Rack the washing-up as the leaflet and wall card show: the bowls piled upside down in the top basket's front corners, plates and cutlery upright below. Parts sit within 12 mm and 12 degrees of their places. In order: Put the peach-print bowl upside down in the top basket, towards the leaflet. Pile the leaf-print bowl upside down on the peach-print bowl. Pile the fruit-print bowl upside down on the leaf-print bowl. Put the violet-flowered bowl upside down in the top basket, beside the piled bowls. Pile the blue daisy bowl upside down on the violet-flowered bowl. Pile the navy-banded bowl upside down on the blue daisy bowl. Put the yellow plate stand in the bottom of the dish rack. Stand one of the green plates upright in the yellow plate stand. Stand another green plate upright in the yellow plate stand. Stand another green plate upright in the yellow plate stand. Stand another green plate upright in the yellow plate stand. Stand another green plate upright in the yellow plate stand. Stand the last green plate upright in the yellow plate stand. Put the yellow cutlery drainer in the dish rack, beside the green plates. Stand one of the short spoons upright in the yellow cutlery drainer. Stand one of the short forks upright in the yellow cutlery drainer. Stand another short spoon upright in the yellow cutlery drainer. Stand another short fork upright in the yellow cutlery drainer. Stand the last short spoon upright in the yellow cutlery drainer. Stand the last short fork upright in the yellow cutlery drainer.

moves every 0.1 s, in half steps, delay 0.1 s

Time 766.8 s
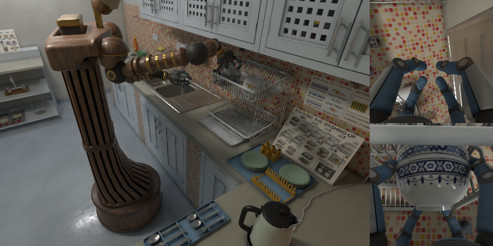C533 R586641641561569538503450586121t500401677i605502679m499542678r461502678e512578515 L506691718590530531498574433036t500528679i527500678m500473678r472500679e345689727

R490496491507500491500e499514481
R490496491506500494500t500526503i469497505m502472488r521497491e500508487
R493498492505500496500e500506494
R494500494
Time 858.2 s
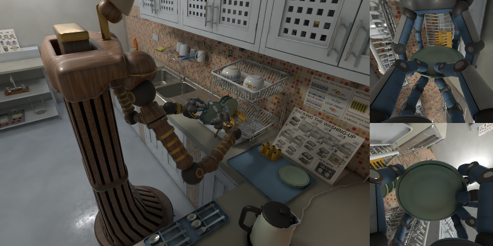C533 R546698588462500593468406487153t500413679i586500679m500586679r414499679e506699442 L531689583580530553514575436024t500521679i523500679m500478679r477500679e400716600

Lt500494500i495500500m500506500r505500500
Lt500500499i495500500m500506500r505500500
R497498499 Lt500501499i495500500m500506500r505500500
Li495500500m500506499r506500500
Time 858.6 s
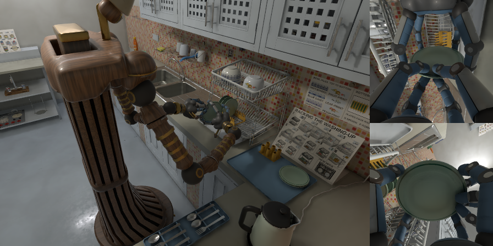C533 R546698588462500593468406487153t500413679i586500679m500586679r414499679e506699442 L531689583580530553514575435014t500517679i517500679m500484680r483500679e400716600

R497498499502500499500 Li494500500m500507499r506500500
L498498501i499500499m500501499r506500500
Li500499499r506500499
L496498501i496499498m500504498r503500498
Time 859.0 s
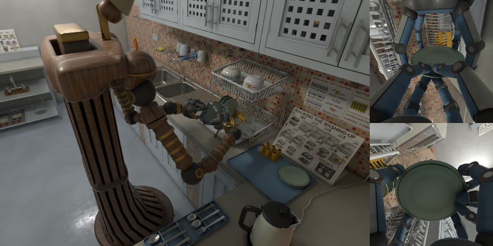C533 R546698588463500593468406487153t500413679i586500679m500585679r414499679e506699442 L531689583580530553514575436013t500519679i515501680m500487680r488500680e400716600

Lt500494497i487499494m500513494r510500494
R496498501 Lt500488494i479499489m500520489r517500489
Lt500484491i475498485m500524485r523500485
Lt500487492m501523485r524499484
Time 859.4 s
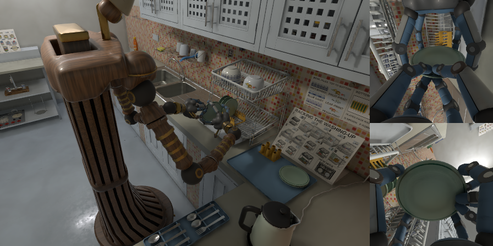C533 R546698588462500593468406487153t500413679i587500679m501586679r414499679e506699442 L531689583580530553514575435006t500515677i511502678m499489679r489500679e400716600

L496500499t500493496i485497491m502517490r517499489
Lt500492495i483497490m502519488r519499488
Rm498475499r526500499 Lt500490494i481497488m502521486r521500486
Lt500488493i479497487m502523485r524499484
Li479496487
Rt500513500i480500500m499482500r519500500 Lr523499485
Rt500504501i493500501m500494501r506500501 Lm502523485
R498496501t500499500i501500500m500501500r499500500
Rt500499500i501500500m500501500r499500500 L496498501
R501496496t500499500i501501500m499502500r498500500
R510498469t500498500i501501500m499502500r498500500 Lt500494497i486495492m502517490r517499490
R522498439496500501500t500495500i505501500m499506500r494500500e500488466 Lt500493496i485495491m502518489r518499489
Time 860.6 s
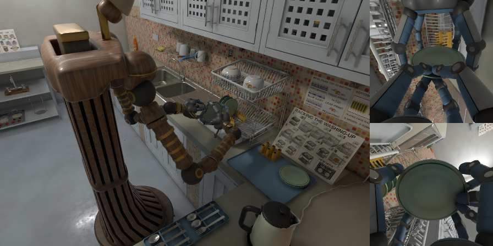C533 R547698587462499593468406487158t500410679i590499679m501587679r412499679e505699441 L531689583580530552514575435006t500515677i511502678m499489679r489500679e400716600

R539496420485502505500t500490500i511500500m500511500r489501500e516466443 Li485495492r517499490
R554492414474506510500i509500500m500511500r490501500e530448430 Lr518499489
R562492414469508509500e537436427
R563492415467510510500t500499500e541430432 L501500502
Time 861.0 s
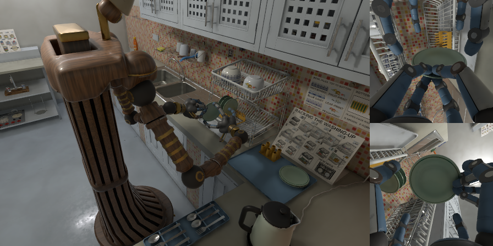C533 R557698569466510593473404501178t500400679i599500679m501598679r402500679e510689426 L531689583580530552514575435007t500515677i512502679m499489679r489500679e400716600

R564492417467510510500e541424438 L513498500505508507500
R564490417467508510500e542422444 L526494497507516514500t499494497i485494491e509506465
R565486415467508510500e542418451 L530492502507512512500t499493496i484494490m502519488r519499488e512508451
R563484411467510510500e539416454 L526494508505506509500t499491495i482494489m502521486r521499486
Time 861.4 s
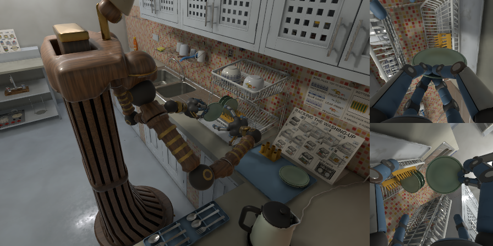C533 R572697550471531591482405527180t500400679i599500679m501600679r401500679e518672412 L536688583581534548504578437007t500515677i512502679m499489679r489500679e402717593

R561486410467510510500e534414460 L523496517503498503500t499490494i480493487m503524485r523499485
R560488412467510508500e535414468 L521496529501490497500t499489494i479493487m503525484
R559490417469508507500e533416475 L516500539497482492500t499490494
R559492421469510507500e535420485 L512502545495476487500t499490494
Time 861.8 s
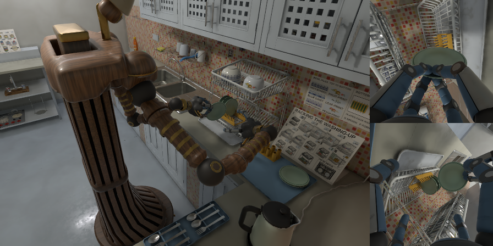C533 R587695529475551582492414551180t500400679i599500679m501600679r401500679e525653404 L542688587578535552506579439006t500515677i511502679m499489679r489500679e409716595

R563498426466510506500e537422495 L511506547495472485500
R567502433465510504500e544424510 L508506546495472485500
R571508438467510502500e543432518 L504504528497482491500
R571516438466512500500e543436525
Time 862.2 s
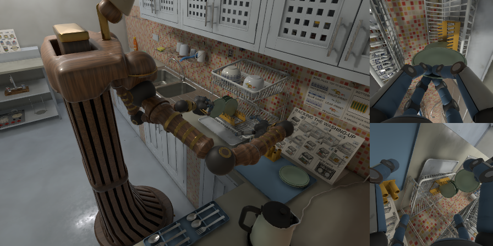C533 R602696512478569569501429571180t500400679i599500679m501600679r401500679e533637404 L544689598569530566526575439006t500515677i511502679m499489679r489500679e414714597

R569522439465512498500
R569526443464512496500 L494496500500500500500
R569536449464510494500e540458545 L496498501
R567544456463510492500e546462556 Lt499491495i480492487m503525483
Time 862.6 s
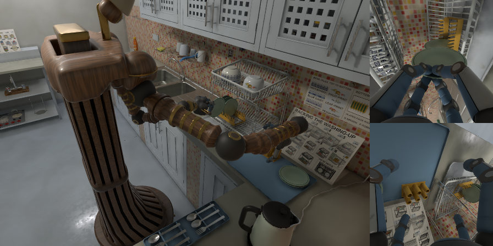C533 R619702498484584551508449586180t500400679i599500679m501600679r401500679e541626412 L544689598569530566526574439006t500515677i511502679m499489679r489500679e414714597

R570548460461512491500
R573552461461512491500
R576552462462510490500
R576550462462510488500e544500597
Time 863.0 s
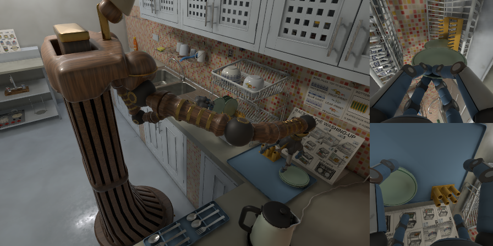C533 R636714488492596527513474596180t500400679i599500679m501600679r401500679e551622427 L544690598569530566526575439006t500515677i511502679m499489679r489500679e414714597

R576546462462512488500e541504608
R570540464464510490500e533516616
R541524477476506492500
R511508494 Lt499491495i480491487m503526482r523500484
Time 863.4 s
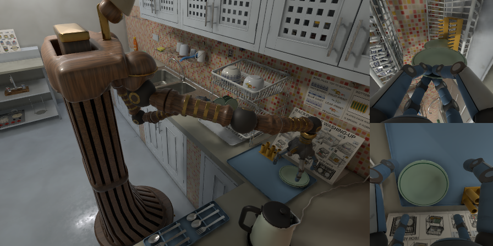C533 R653724479498600503520498598180t500400679i599500679m501600679r401500679e557624447 L544690598569530566526575439006t500515677i511502679m499489679r489500679e414714597

R497500497 Lt499491495
Lt499491495
Lt499491495i480490487
Lt499491495
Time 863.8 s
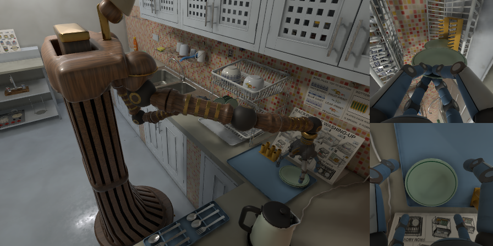C533 R654724477500600500520500598180t500400679i599500679m501600679r401500679e557624447 L544689598569530566526575439006t500515677i511502679m499489679r489500679e414714597

R496500506 Lt499491495
Lt498492495
L496498501t498492496
Lt498492496m504526482
